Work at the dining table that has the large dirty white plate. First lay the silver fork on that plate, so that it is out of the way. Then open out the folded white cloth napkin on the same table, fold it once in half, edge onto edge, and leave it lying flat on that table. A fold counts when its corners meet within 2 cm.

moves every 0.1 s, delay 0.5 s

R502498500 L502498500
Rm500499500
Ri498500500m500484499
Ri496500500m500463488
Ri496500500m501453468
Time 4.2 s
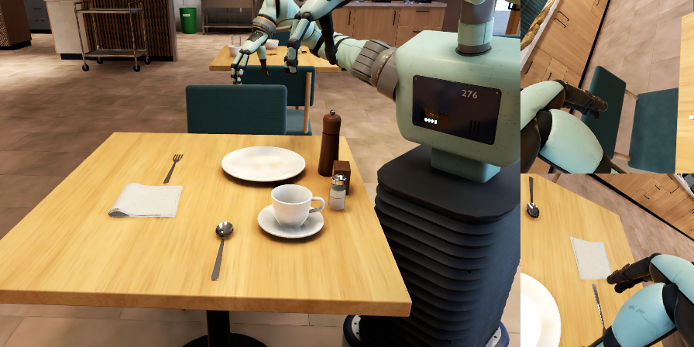C526 R495559524500600500427500432081t513490603i518589604m503590605e551546594 L520528409500600500574500568081t513510603i518411604m503410605e602503390

Ri497500500m502464463
Rm501484473
Rm501496488
Rm500499494
Rm500500496
R494504499500503500500t500502501i500499501m500500497
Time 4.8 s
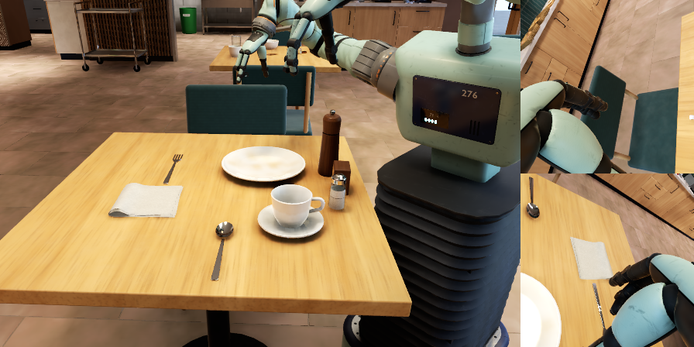C526 R495559524500600500426500432065t513490603i514589604m504545585e551546594 L520528409500600500574500568081t513510603i518411604m503410605e602503390

R483512497500507500500t500512503i500489503m500500498
R473520496500510500500t500502501i500498501 L501499500
R465527495500514501500t500504500i500496500
R460530494500516501500t500502499i499500498
R459531493500516501500t500504499i500498498m500500501
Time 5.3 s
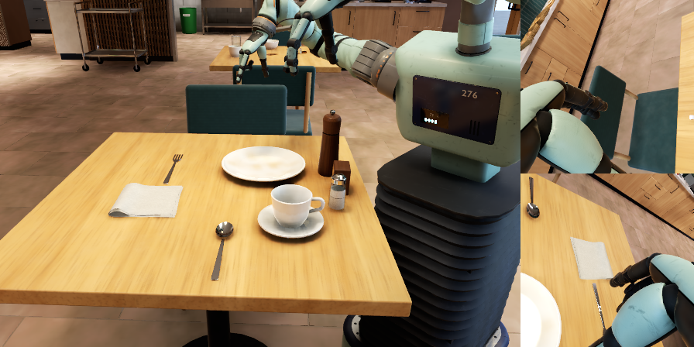C526 R495559524500600500426500433061t513489603i513589604m505537563e551546595 L520528409500600500574500568081t513510603i518411604m503410605e602503390

R459531494500517502500t500506495i500494491
R460531494500517502500t500508488i500491486
R460531494500517502500t500510487i500490488
R459531494500517502500t500510490i500492493
R459530494500516501500t501510495i501491498
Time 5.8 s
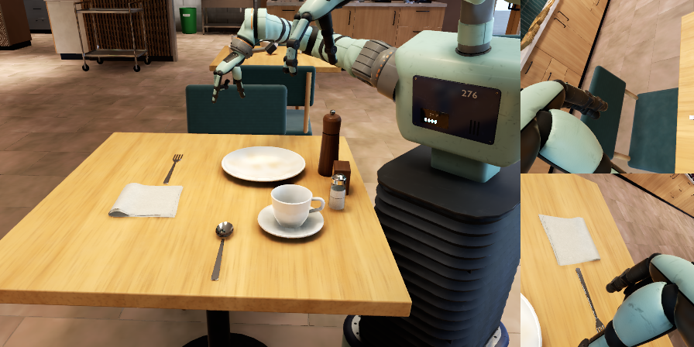C526 R477573522501600500412501452048t513497605i513580606m505536562e543545591 L520528409500600500574500568081t513510603i518411604m503410605e602503391

R458530494500516501500t500508498i500498499
R464531494500514502500t500510498i501491498m500500498
R473530496500511502500t500501500i500497500m500500499
R484527498500507502500t501500500i500496501
R495524499t500499500i500498501m500500501e486493469
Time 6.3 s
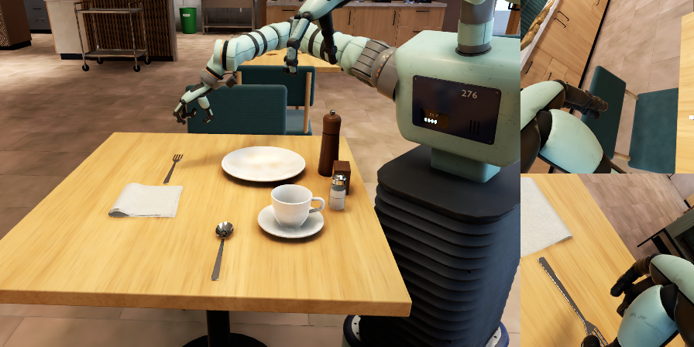C526 R454592518501600500402501481028t513511592i513566592m505537563e528537580 L520528409500600500574500568081t513510603i518411604m503410605e602503390

R501516500500501501500t500502500e491495479
R501504501t500504499i501495498e496497489
Rt501512496i502487494m500500498
Rt500501500i500498500m501500500
Ri499504502m500500501
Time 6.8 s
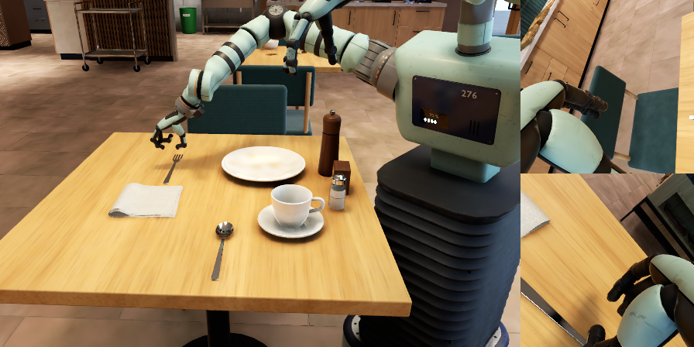C526 R439611515501600500400501501017t514518590i514559592m505537562e512527555 L520528409500600500574500568081t513510603i518411604m503410605e602503390

Rt500496502m500500501
hold
R503496500
R503495500i500501500
hold
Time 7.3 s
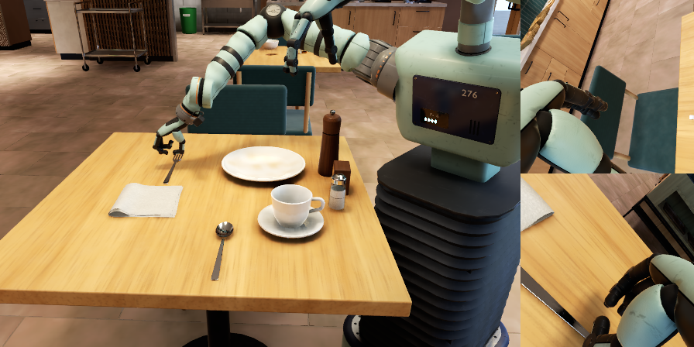C526 R438612516500600500400500501007t514524589i515552589m505536562e511526553 L520528409500600500574500568081t513510603i518411604m503410605e602503390

hold
R502506500
R502514500
R501515500e492500480
R501512500e494498481
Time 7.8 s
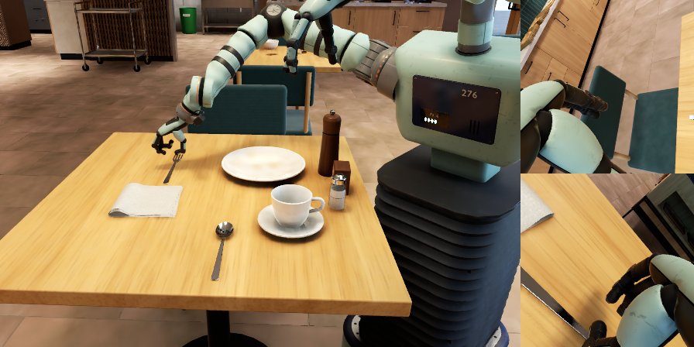C526 R439612516500600500400500501013t514522590i514557591m505536562e512526554 L520528409500600500574500568081t513510603i518411604m503410605e602503390

R502509500
R502507501
R502506500
R502505500
R502502500e497500490
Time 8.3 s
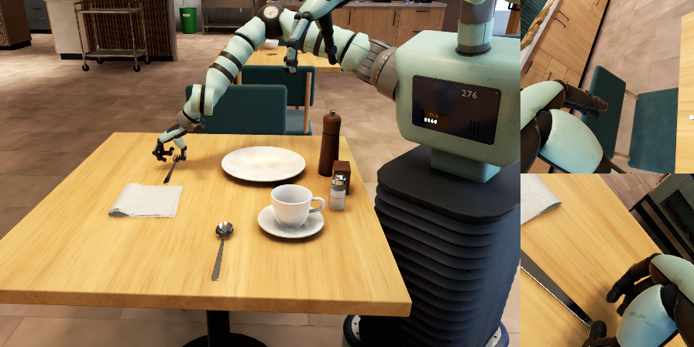C526 R439618516500600500400500501013t514522590i514558591m505536562e510526550 L520528409500600500574500568081t513510603i518411604m503410605e602503390

hold
hold
hold
R502500500
R502501500
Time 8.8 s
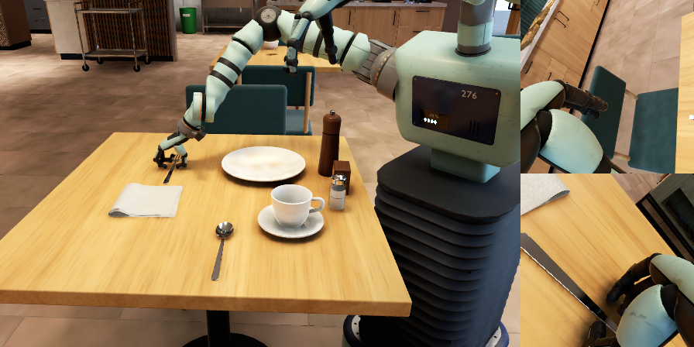C526 R439623516500600500400500501013t514522590i514558591m505536562e508527545 L520528409500600500574500568081t513510603i518411604m503410605e602503391

R502501500
Rt500499500
Ri500500501
Rt500499501
Ri500500502
R501500500t500499501
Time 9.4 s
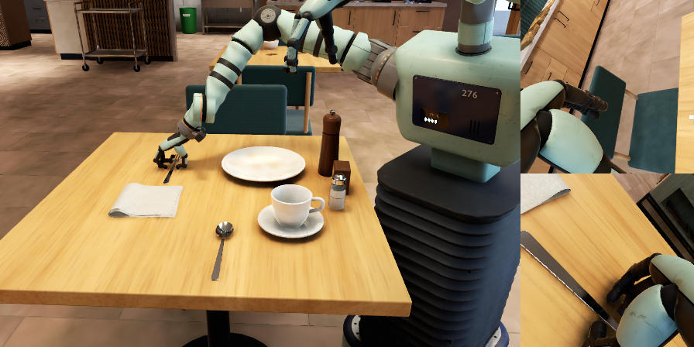C526 R439623516500600500400500501013t514522590i514558591m505536562e508527544 L520528409500600500574500568081t513510603i518411604m503410605e602503391

R501499501t501502501i500498502
Rt500505500i500496501
Ri500495501
hold
Ri500496500
Ri500496500
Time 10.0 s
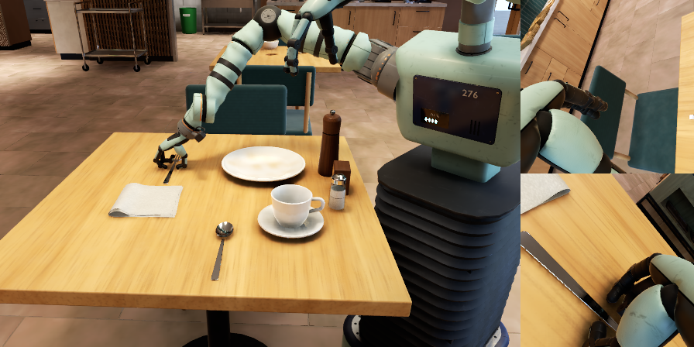C526 R439623516500600500400500501013t514521590i514557591m505536562e508527544 L520528409500600500574500568081t513510603i518411604m503410605e602503391

Rt500502500i500496500
R502499500i500496501
R502499500t500503500i500496501
Rt500503500i500496501
Rt500504500i500496500
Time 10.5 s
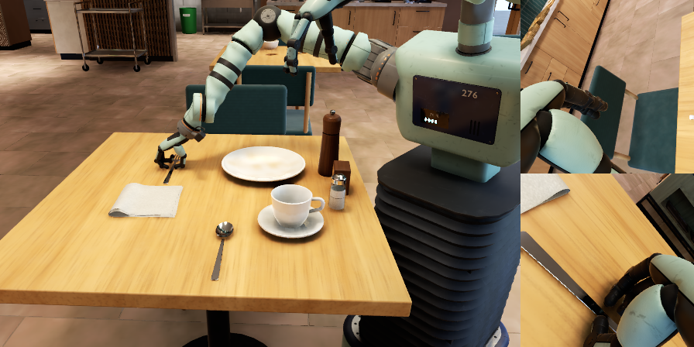C526 R438623516500600500400500501005t514526590i515552591m505536562e508527544 L520528409500600500574500568081t513510603i518411604m503410605e602503391

Rt501499500i500500501
Rt501501499i500498499m500500499
Rt501503498i501497498m500500497
hold
Rt500504499m500500497
Ri500497499m500500497
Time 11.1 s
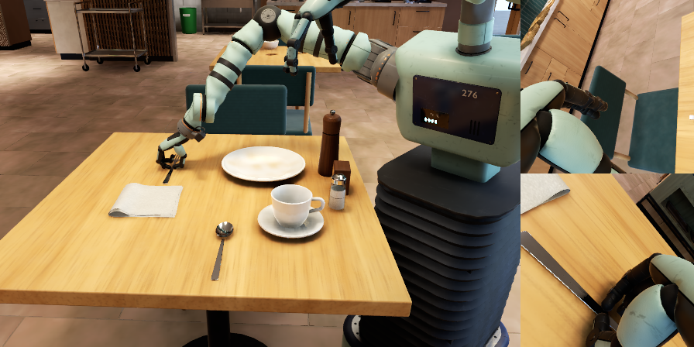C526 R439623516500600500400500501000t514529591i516547592m505536562e508527544 L520528409500600500574500568081t513510603i518411604m503410605e602503391

hold
Rm500500498
hold
R502496500
R502492500m500501499
R502490500i501495498
R502489500t501505498m500501498
R502487501
R501485500
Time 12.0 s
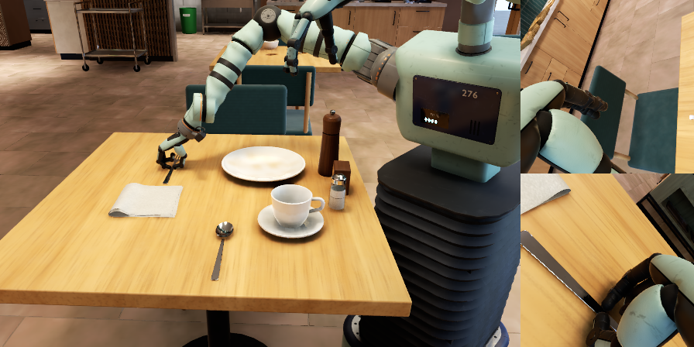C526 R439623516500600500400500501000t514529590i516547591m505536556e508527544 L520528409500600500574500568081t513510603i518411604m503410605e602503391

R501483500
R502482500m500500499
R502487500
hold
hold
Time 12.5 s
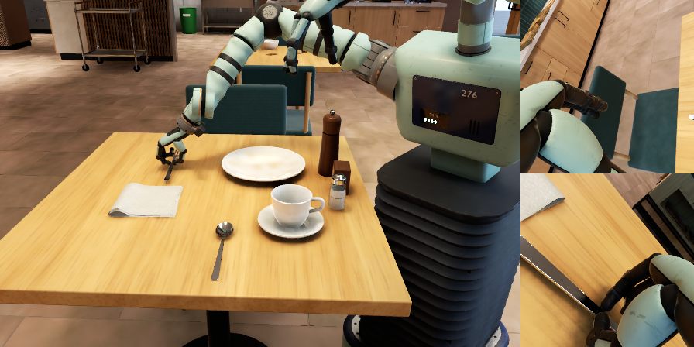C526 R439619516500600500400500501000t514529591i516546592m505538555e509525547 L520528409500600500574500568081t513510603i518411604m503410605e602503390

hold
R506489501
R512481501500499500500
R521478501500495500500
R526480501500490500500
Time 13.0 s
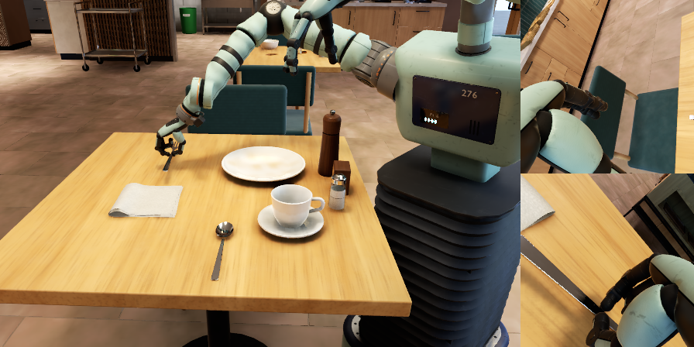C526 R439613516500600500400500501000t515530591i516546592m505538553e511524551 L520528409500600500574500568081t513510603i518411604m503410605e602503391

R527487500500485500500
R525495500500483500500
R523498500500483499500
R522498499500482499500
R522498500500482500500
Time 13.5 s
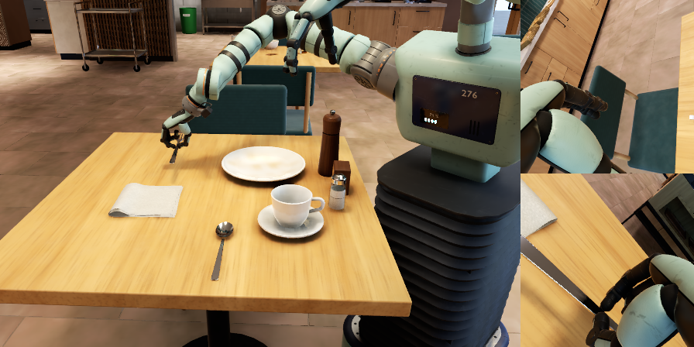C526 R444606516500600500400500496000t515530591i516546592m505538553e515528562 L520528409500600500574500568081t513510603i518411604m503410605e602503391

R523498501500483500500
R522498500500483500500
R522498500500483500500
R522498500500482499500
R522499500500482499500
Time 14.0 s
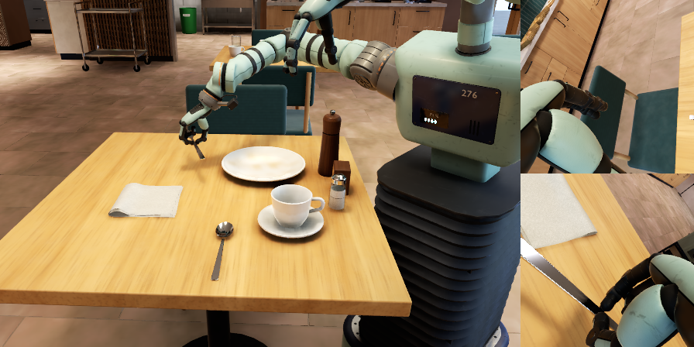C526 R456604515500600500406500465000t515530591i516546592m505538553e525545579 L520528409500600500574500568081t513510603i518411604m503410605e602503390

R522499500500483500500
R523498500500483500500
R523498500500483499500
R522498500500483499500
R521498500500482499500
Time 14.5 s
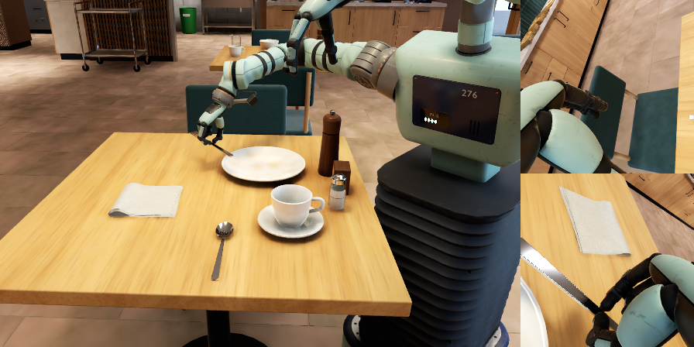C526 R468604516500600500423500436000t515530591i516546592m505538553e534552586 L520528409500600500574500568081t513510603i518411604m503410605e602503390

R522498499500482499500
R522498499500483500500
R522499500500483500500
R522499500500483499500
R522499500500483499500
